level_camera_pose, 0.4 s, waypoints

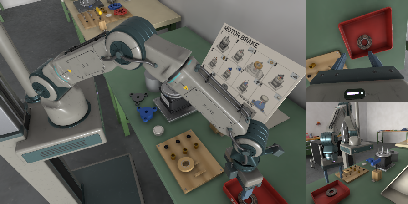R 204 666 310, 4 100 -2, 25 -3 -97, 70. Base. Camera 737, -6 70 72, 100 8 0
R551667328504600498525497403070 B500500500

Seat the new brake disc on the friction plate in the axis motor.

R521666348512599491482494402067
